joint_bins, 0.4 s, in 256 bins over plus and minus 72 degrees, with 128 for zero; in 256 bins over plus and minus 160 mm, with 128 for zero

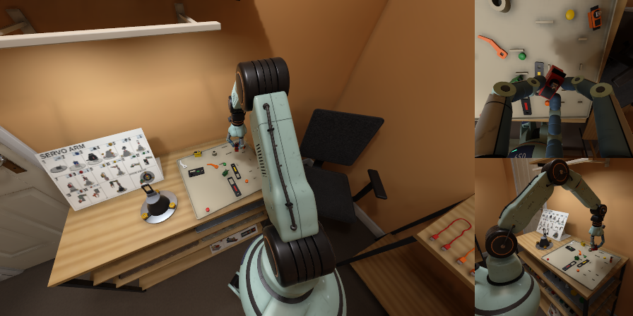R joints 35 38 88 4 48 104, 451 -328 945, 1 -1 -100, -78 -62 0, 23, tips 0 -21 147, 16 11 145, -15 11 146. Torso joints 302. Base. Head -48 48. Camera 23 151 1553, 45 -50 -74, -74 -67 0

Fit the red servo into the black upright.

118 120 133 124 134 134 15 128 128 128 128 128 128 128 128 128 128 128 128 128 128 128
